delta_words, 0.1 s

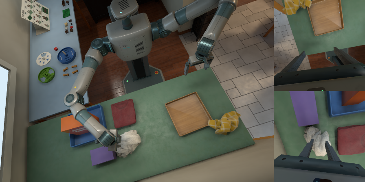R -305 1103 73, 0 100 0, 2 0 100, 52. L 252 948 518, 0 100 0, -97 0 -24, 128. Base. Camera 1244, -15 91 38, 99 16 0

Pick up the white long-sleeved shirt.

R left 3 down 3 cw 6 L right 0 B500500500
